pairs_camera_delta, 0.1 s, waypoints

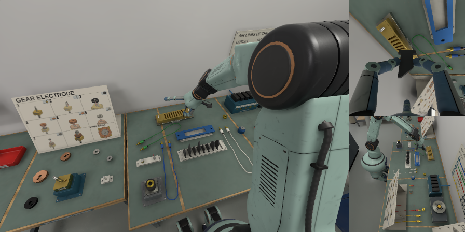R 51 -40 727, -36 37 86, -66 55 -51, 91, tips 0 -24 147, 19 12 147, -98 57 127. Base. Camera 650, 0 -69 -72

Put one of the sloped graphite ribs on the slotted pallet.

position x=-9 y=-12 z=+12 rotation rx=-4.5 ry=-3.8 rz=-5.4 grip=-14 thumb thumb_x=+0 thumb_y=+4 thumb_z=-1 index index_x=-4 index_y=-5 index_z=-2 | base forward=+0 left=+0 turn_left=+0.0
